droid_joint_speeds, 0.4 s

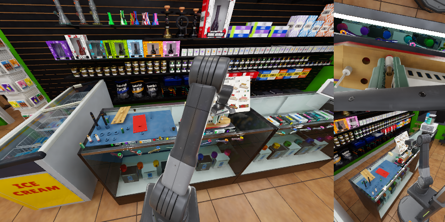R joints 25 38 73 -1 69 -53, 523 -293 68, -1 -1 -100, -47 88 0, 13. Torso joints 480. Head 4 36. Camera -81 5 579, 81 6 -59, 7 -100 0

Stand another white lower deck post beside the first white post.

[0.00, 0.00, 0.00, 0.00, 0.00, 0.00, 0.75, 0.000, 0.00, 0.00]
